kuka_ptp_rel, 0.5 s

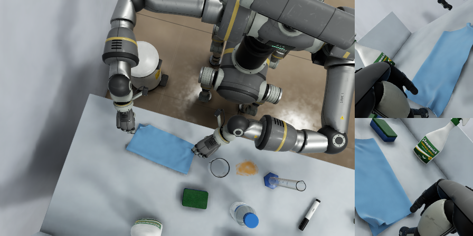R joints -40 95 61 101 95 -49 -5, 616 -424 85, 5 1 -100, 94 33 5, 16, tips 13 19 104, 13 59 105, 5 37 62, -9 34 56, -18 32 50. L joints 104 13 -88 101 40 -59 60, 626 -163 57, 17 -16 -97, -75 62 -24, 15, tips 13 -20 104, 13 -59 106, 5 -37 62, -8 -34 55, -18 -33 50. Torso joints 178. Camera 706 -226 1059, -17 -5 -99, -28 96 0

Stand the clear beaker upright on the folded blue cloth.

R: GRIP(15.6)
L: PTP_REL {A1 0.03, A2 6.14, A3 -0.96, A4 5.49, A5 -1.80, A6 9.83, A7 -5.19}
L: GRIP(14.3)
